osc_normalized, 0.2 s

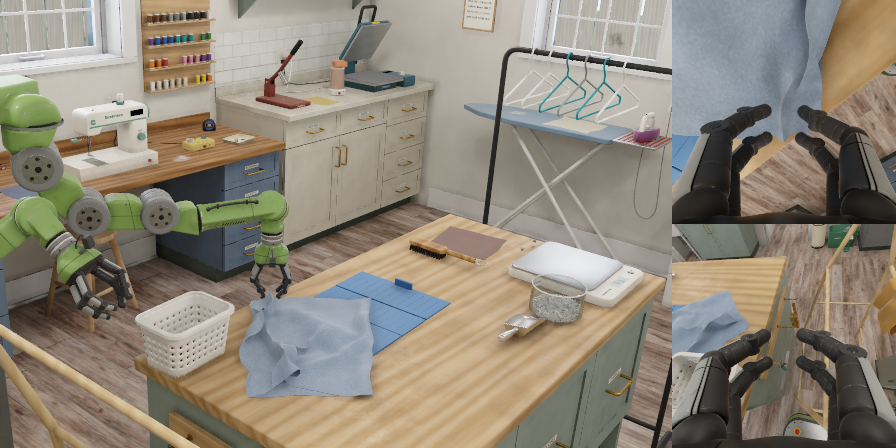R 455 138 1162, 73 24 -64, 20 -97 -14, 28, tips 19 -22 146, 18 22 147, -18 22 147, -18 -22 147. L 344 719 951, 0 0 -100, -71 -70 0, 28, tips 18 22 147, 18 -22 146, -18 -22 147, -18 22 147. Camera 1706 -711 1924, -58 73 -36, 77 64 5

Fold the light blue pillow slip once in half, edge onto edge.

[0.000, 0.000, 0.000, 0.000, 0.000, 0.000, 0.55, 0.000, 0.000, 0.000, 0.000, 0.000, 0.000, 0.000, 0.000, 0.000, 0.000, 0.000, 0.000, 0.000, -0.002, -0.047, 0.000, 0.000, 0.000, 0.55, 0.000, 0.000, 0.000, 0.000, 0.000, 0.000, 0.000, 0.000, 0.000, 0.000, 0.000, 0.000]
